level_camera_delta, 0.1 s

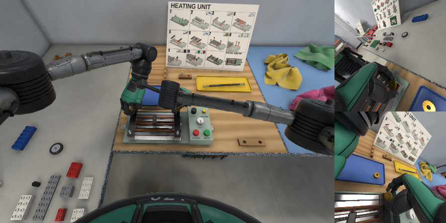R 40 495 360, 0 100 0, 48 0 88, 22, tips 14 27 124, 24 65 125, 6 63 125, -10 43 56, -22 42 51. L -136 495 362, 0 100 0, 48 0 88, 23, tips 15 -27 124, 24 -66 124, 6 -64 124, -10 -42 56, -22 -42 51. Base. Head 0 52. Camera 1362, 0 82 57, 100 0 0

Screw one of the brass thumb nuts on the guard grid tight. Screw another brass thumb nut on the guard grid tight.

R500500500499461499505t501496500i500504500m500505500r500500501l501499501 L498500500500461500504t501503499i500495501m500496501r500501501l501501501 B500500500
